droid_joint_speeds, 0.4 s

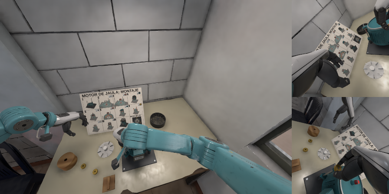R joints 50 6 -72 112 22 -88 44, 359 100 956, 0 0 -100, 75 66 0, 10, tips 14 29 125, 16 63 126, 7 44 70. L joints 24 76 -27 120 66 -53 13, 434 332 987, 0 0 -100, -91 42 0, 48, tips 15 -16 125, 24 -78 125, 6 -79 126. Torso joints 365. Base. Camera 135 -3 1432, 77 -3 -63, -4 -100 0

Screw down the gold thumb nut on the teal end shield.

[0.00, 0.00, 0.00, 0.00, 0.00, 0.00, 0.00, 0.83, -0.019, -0.035, 0.006, 0.010, 0.036, 0.007, 0.000, 0.000, 0.000, 0.00, 0.00, 0.00, 0.00, 0.00, 0.00, 0.00, 0.50, 0.000, 0.000, 0.000, 0.000, 0.000, 0.000, 0.000, 0.000, 0.000, 0.000, 0.000, 0.000, 0.000]
